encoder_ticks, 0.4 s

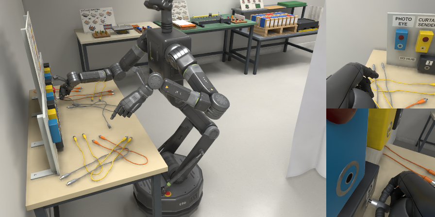R joints 42 15 -26 66 -15 -86 112, 630 -323 45, 44 1 -90, 3 -100 1, 2, tips 16 34 106, 18 57 108, 6 45 63, -10 43 56, -22 42 50. L joints -23 60 37 136 61 -70 68, 371 353 237, 28 -48 -83, -87 -50 0, 72, tips 15 12 123, 15 -106 124, 6 -44 74, -10 -40 66, -21 -39 59. Torso joints 330. Base. Camera 607 1485 880, -32 -82 -48, -93 37 -2
2523,2220,1748,2803,1881,1066,3319,2,16,34,106,18,57,108,6,45,63,-10,43,56,-22,42,50,1791,2729,2470,3593,2738,1247,2818,72,15,12,123,15,-106,124,6,-44,74,-10,-40,66,-21,-39,59,330,0,0,2048

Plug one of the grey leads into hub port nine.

2536,2203,1739,2769,1851,1067,3398,0,19,51,97,22,41,97,6,45,63,-10,43,56,-21,42,50,1792,2730,2469,3592,2738,1247,2818,71,15,12,123,16,-106,124,6,-43,74,-10,-40,66,-21,-39,59,330,0,0,2048
